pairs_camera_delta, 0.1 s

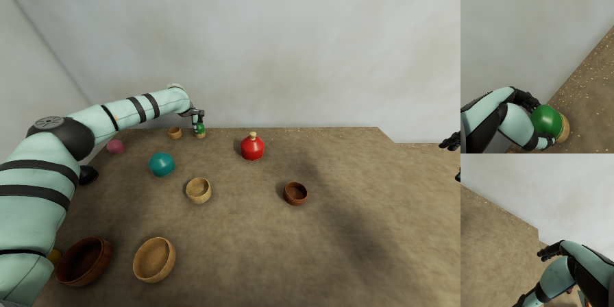R 434 11 296, 4 71 70, 56 -60 58, 81, tips 13 -10 103, 18 89 104, 3 89 105. L -144 -119 683, 4 71 70, -10 70 -71, 41, tips 13 -12 105, 20 -66 105, 5 -65 105. Base. Head 12 32. Camera 434, -5 -71 -70

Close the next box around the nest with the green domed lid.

R: position x=+0 y=+0 z=+0 thumb thumb_x=+0 thumb_y=+0 thumb_z=+0 | L: position x=+0 y=-10 z=-9 rotation rx=-0.1 ry=+0.0 rz=+0.0 grip=-15 thumb thumb_x=+2 thumb_y=-20 thumb_z=-4 index index_x=-2 index_y=+11 index_z=-2 middle middle_x=+0 middle_y=+10 middle_z=-2 | base forward=+0 left=+0 turn_left=+0.0 | head pan=+0.1 tilt=+0.1
